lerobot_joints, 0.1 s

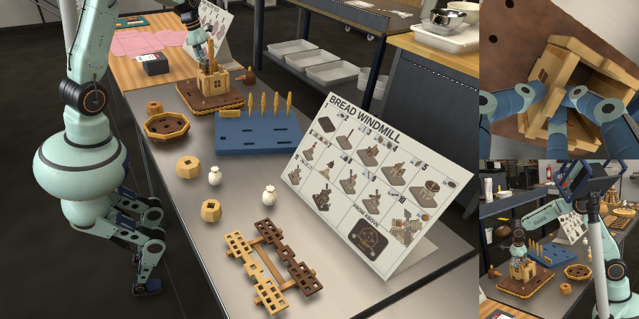R joints -39 13 97 -27 56 130, 436 259 143, 29 -12 -95, 18 -97 18, 7, tips 0 -22 146, 6 2 147, -6 1 147. Torso joints 230. Base. Camera 229 -1127 690, 19 77 -61, 97 -24 0
{"j1.pos": -38.9, "j2.pos": 13.2, "j3.pos": 96.8, "j4.pos": -26.6, "j5.pos": 56.2, "j6.pos": 129.9, "grip.pos": 5, "thumb_x.pos": 0.0, "thumb_y.pos": -22.2, "thumb_z.pos": 146.4, "index_x.pos": 6.1, "index_y.pos": 1.6, "index_z.pos": 147.4, "middle_x.pos": -5.7, "middle_y.pos": 1.1, "middle_z.pos": 147.3, "t1.pos": 230.4, "forward.pos": 0.0, "left.pos": 0.0, "turn_left.pos": 0.0}

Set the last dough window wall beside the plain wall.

{"j1.pos": -38.7, "j2.pos": 13.3, "j3.pos": 96.9, "j4.pos": -26.7, "j5.pos": 56.3, "j6.pos": 130.8, "grip.pos": 0, "thumb_x.pos": 0.0, "thumb_y.pos": -17.7, "thumb_z.pos": 144.7, "index_x.pos": -2.5, "index_y.pos": -1.5, "index_z.pos": 142.9, "middle_x.pos": 2.3, "middle_y.pos": -1.2, "middle_z.pos": 142.6, "t1.pos": 230.4, "forward.pos": -0.1, "left.pos": -0.1, "turn_left.pos": 0.0}
